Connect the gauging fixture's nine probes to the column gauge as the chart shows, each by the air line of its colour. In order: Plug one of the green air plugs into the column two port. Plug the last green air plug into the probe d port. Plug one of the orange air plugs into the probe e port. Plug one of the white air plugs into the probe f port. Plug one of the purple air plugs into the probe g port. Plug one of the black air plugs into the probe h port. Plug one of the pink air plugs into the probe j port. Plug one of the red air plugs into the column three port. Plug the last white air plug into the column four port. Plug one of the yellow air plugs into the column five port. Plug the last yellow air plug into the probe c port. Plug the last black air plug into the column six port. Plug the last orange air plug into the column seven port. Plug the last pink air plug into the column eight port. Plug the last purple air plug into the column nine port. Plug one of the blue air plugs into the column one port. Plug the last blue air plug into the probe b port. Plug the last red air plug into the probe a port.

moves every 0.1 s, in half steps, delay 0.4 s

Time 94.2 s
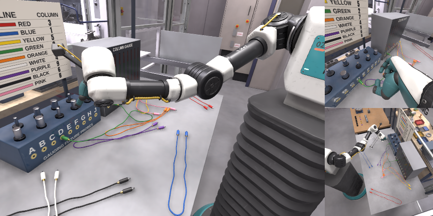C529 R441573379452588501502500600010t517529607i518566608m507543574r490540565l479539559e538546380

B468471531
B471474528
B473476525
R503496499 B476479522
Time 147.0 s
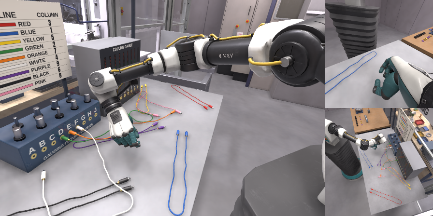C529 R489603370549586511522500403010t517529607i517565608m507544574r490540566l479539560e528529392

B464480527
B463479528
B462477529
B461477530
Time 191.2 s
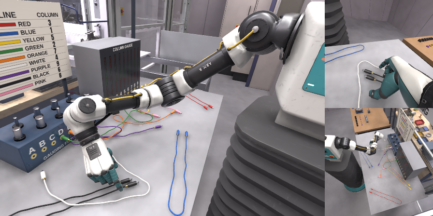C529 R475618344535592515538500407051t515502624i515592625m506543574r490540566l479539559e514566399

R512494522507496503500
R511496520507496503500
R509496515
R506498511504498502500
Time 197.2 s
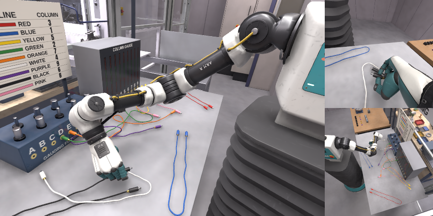C529 R480616346534592517543500410001t517534606i518557608m507543567r491540560l479540554e515565403

R493480497518528503500m500501499r500501499l500501499
R493484497524532504500
R493486495529530503500
R493488495531528504500m500501500r500502499
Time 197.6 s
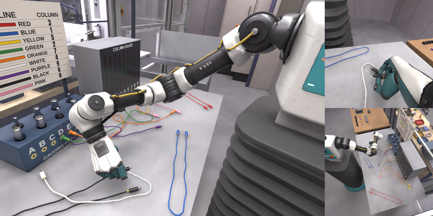C529 R480615346535592516540501408001t518534606i518557608m507543564r490541557l479541552e515564404

R492488494533526503500
R491488496533526505500
R491490496531528504500
R490490498527530507500
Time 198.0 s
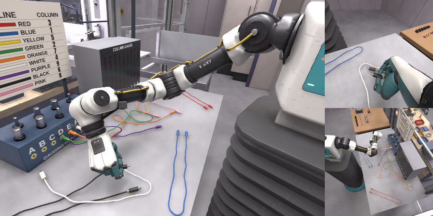C529 R478612346537590523521516404001t518534606i518557608m507544563r490541556l478542551e515563406

R489488495523534507500
R489486495521536507500
R489488495518536508500
R489488495518536508500
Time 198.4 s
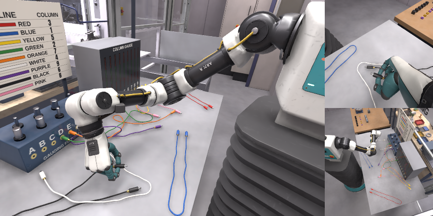C529 R476611345540585535503537407002t518534606i518557608m507545563r490543556l478542551e515566401

R486488497518536509500
R486488497516538509500
R487488495516538509500
R487488495514538508500
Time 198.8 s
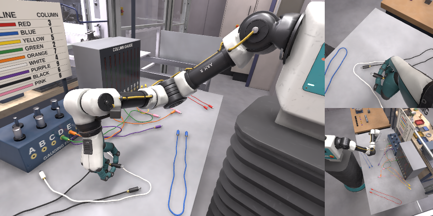C529 R474609345545581537480550416002t518534606i518557608m507545563r490543556l478542551e516568398

R487488495513538510500
R484488496513540512500
R486488497511540511500
R486488497509540510500
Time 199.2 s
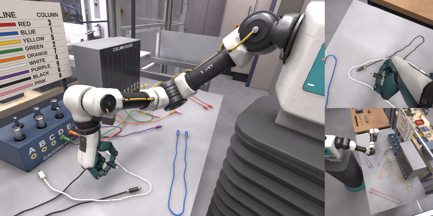C529 R471607344550580533456557430002t518534606i518557608m507545563r490543556l478542551e516569396

R486488497509538510500
R485488494509540510500
R485488494508540512500
R485488494506540511500
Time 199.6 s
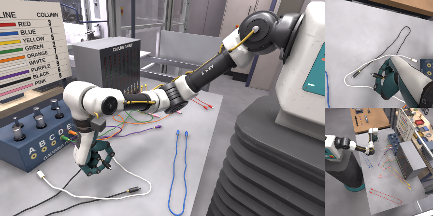C529 R468605343553581526436558449002t518534606i518557608m507545563r490543556l478542551e517570394

R487490495506540511500
R486490497504540510500
R486490497504540512500
R487488495504538512500
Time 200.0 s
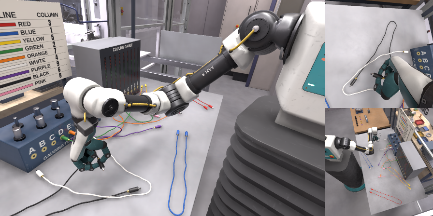C529 R464603342553583516421555472002t518534606i518557608m507545563r490543556l478542551e517571391

R487488495504540512500
R487488495501540513500
R487490495501540513500
R489490495501540513500
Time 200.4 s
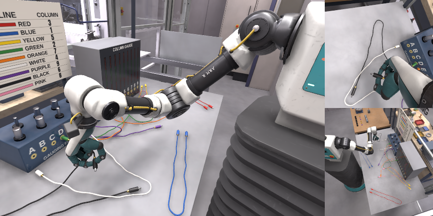C529 R461602341549587504413550497002t518534606i518557608m507545563r490543556l478542551e518573389

R489490495499540513500
R489490495499540513500
R487490495498540514500
R487490495498540514500
